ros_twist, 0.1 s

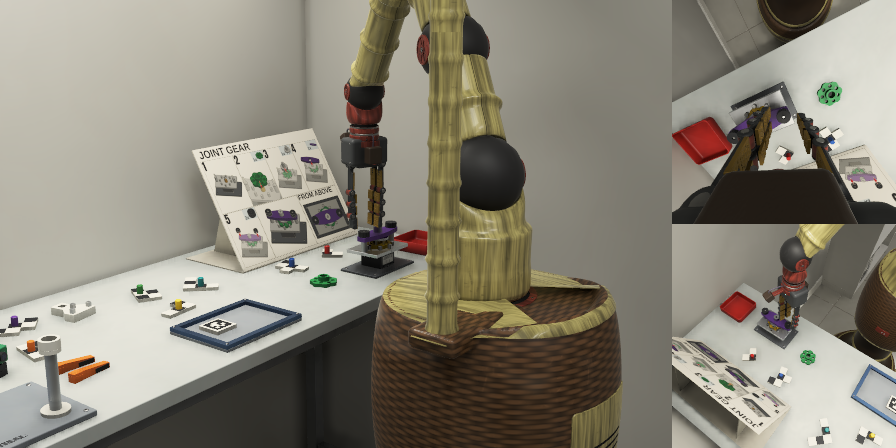R 515 -281 127, 1 0 -100, 31 95 0, 42. Camera -708 1163 599, 65 -72 -25, -74 -67 -1

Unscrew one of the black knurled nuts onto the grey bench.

twist: {linear: {x: 0.005, y: -0.003, z: -0.058}, angular: {x: 0.00, y: 0.00, z: 0.00}}
gripper: {position: 0.013}
